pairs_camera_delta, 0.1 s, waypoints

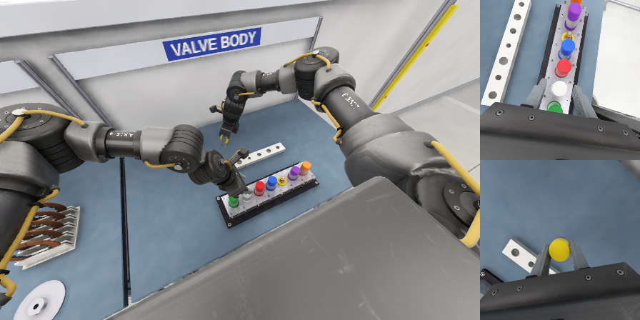R -75 -102 775, -27 52 81, 24 -78 58, 35. L 21 86 564, 49 32 81, 43 72 -54, 51. Base. Camera 652, 0 -60 -80

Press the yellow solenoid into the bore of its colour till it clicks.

R: position x=+45 y=+20 z=-34 rotation rx=-0.5 ry=-4.2 rz=-5.6 grip=-35 | L: position x=-56 y=+16 z=-13 rotation rx=-1.5 ry=-2.4 rz=+1.8 | base forward=+0 left=+0 turn_left=+0.0
